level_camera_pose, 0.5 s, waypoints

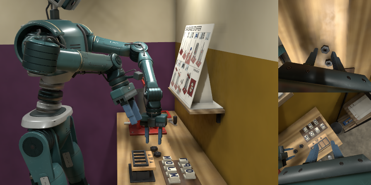R -15 301 1024, 40 91 -13, -32 0 -95, 40. L 57 479 1282, -1 100 0, 96 1 -28, 44. Base. Camera 1326, 0 20 98, 100 1 0
R496575506540591487468500405040 L514620571499600500596501472044 B500500500

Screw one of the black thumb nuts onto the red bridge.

L515627571499600499596501472044
